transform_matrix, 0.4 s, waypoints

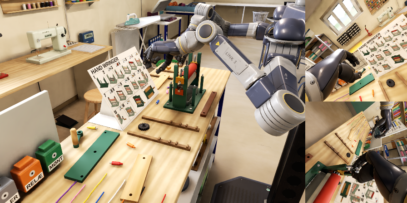R 465 79 265, 32 -1 -95, 0 100 -1, 13, tips 14 33 124, 21 61 125, 4 63 125, -12 57 122, -27 59 109. L 490 356 313, 43 0 -90, -90 0 -43, 24, tips 15 -27 124, 23 -66 125, 6 -67 125, -10 -40 66, -21 -39 60. Base. Camera 158 1096 600, 37 -81 -47, -91 -41 0
right matrix: -0.949 -0.004 0.317 0.465 -0.006 1.000 -0.006 0.079 -0.317 -0.007 -0.949 0.265; gripper: 0.013; thumb: 0.014 0.033 0.124; index: 0.021 0.061 0.125; middle: 0.004 0.063 0.125; ring: -0.012 0.057 0.122; little: -0.027 0.059 0.109
left matrix: -0.003 -0.905 0.426 0.490 -1.000 0.005 0.003 0.356 -0.005 -0.426 -0.905 0.313; gripper: 0.024; thumb: 0.015 -0.027 0.124; index: 0.023 -0.066 0.125; middle: 0.006 -0.067 0.125; ring: -0.010 -0.040 0.066; little: -0.021 -0.039 0.060
base: 0.000 0.000 0.000

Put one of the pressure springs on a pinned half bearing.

right matrix: -0.948 -0.002 0.318 0.465 -0.006 1.000 -0.009 0.079 -0.318 -0.010 -0.948 0.252; gripper: 0.000; thumb: 0.015 0.044 0.121; index: 0.020 0.055 0.123; middle: 0.004 0.057 0.123; ring: -0.012 0.056 0.122
left gripper: 0.025; index: 0.023 -0.067 0.125; ring: -0.010 -0.041 0.065
